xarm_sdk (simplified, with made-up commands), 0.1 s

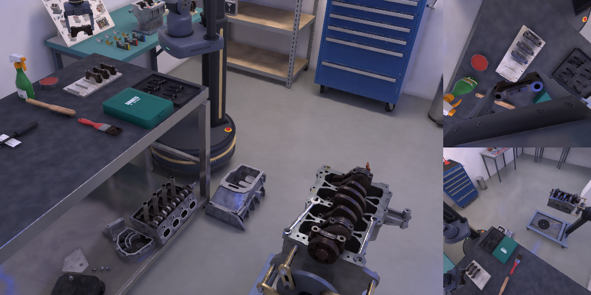R 638 153 1094, 0 0 -100, -98 18 0, 95. Base. Camera 1088 2161 1864, -42 -69 -60, -86 51 2
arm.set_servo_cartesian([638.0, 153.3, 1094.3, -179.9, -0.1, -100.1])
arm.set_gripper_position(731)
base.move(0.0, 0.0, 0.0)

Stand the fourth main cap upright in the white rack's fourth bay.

arm.set_servo_cartesian([639.3, 153.2, 1094.3, -180.0, -0.1, -100.1])
arm.set_gripper_position(655)
